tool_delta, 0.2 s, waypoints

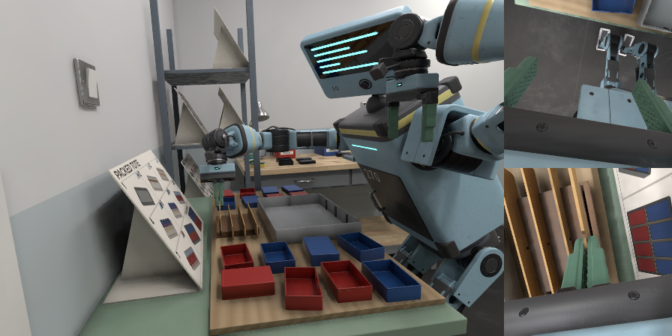R -115 252 893, 5 91 -42, -99 -1 -13, 2. L 340 48 645, 0 100 0, -9 0 100, 110. Base. Camera 344, -1 16 99, 100 5 0

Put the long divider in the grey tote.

R508481483500500500498 B500500500
